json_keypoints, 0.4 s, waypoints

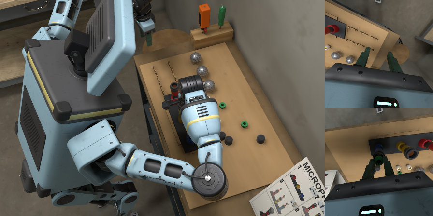R 384 -223 164, 0 -1 -100, 9 100 -1, 25. L 421 198 209, 0 0 -100, 1 100 0, 50. Base. Camera 23 -818 1291, 22 52 -83, 88 -48 -6
{"right": {"points": [384.5, -222.3, 284.4, 382.1, -245.2, 164.6, 386.1, -200.7, 164.3]}, "left": {"points": [420.4, 198.1, 329.1, 421.1, 233.2, 209.1, 420.2, 163.4, 209.0]}, "base": [0.0, 0.0, 0.000]}

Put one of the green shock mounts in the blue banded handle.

{"right": {"points": [384.5, -222.1, 272.5, 383.2, -232.7, 152.6, 385.1, -212.7, 152.5]}, "base": [-0.1, 0.1, 0.000]}
